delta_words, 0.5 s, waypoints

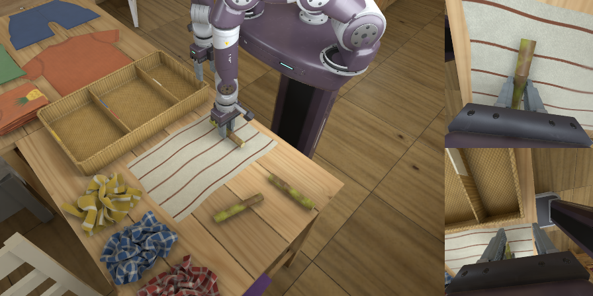R -60 688 867, 0 100 0, 73 0 69, 55. L 9 798 686, 1 100 0, -74 0 -67, 25. Base. Camera 831, 0 79 61, 100 1 0

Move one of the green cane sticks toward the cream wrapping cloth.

R right 1 near 1 tipaway 0 open 1 L down 16 tipaway 0 close 9 B500500500
